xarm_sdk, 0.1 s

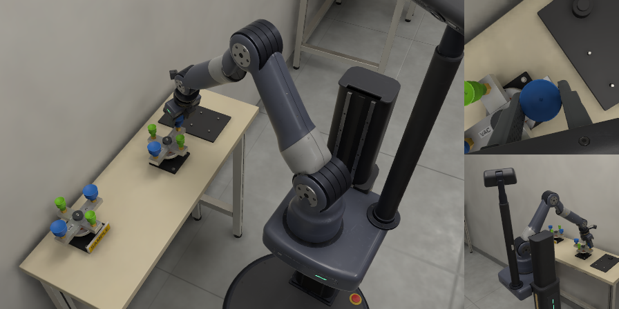R -49 -543 977, -7 -35 -93, -98 20 0, 40. Base. Camera 801 222 2062, -56 -37 -74, -55 84 0
arm.set_servo_cartesian([-48.6, -543.2, 976.9, -179.8, -21.0, -101.8])
arm.set_gripper_position(306)
base.move(0.0, 0.0, 0.0)

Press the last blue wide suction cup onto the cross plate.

arm.set_servo_cartesian([-48.2, -543.1, 965.5, -179.9, -21.0, -101.8])
arm.set_gripper_position(217)
base.move(0.1, 0.0, 0.0)
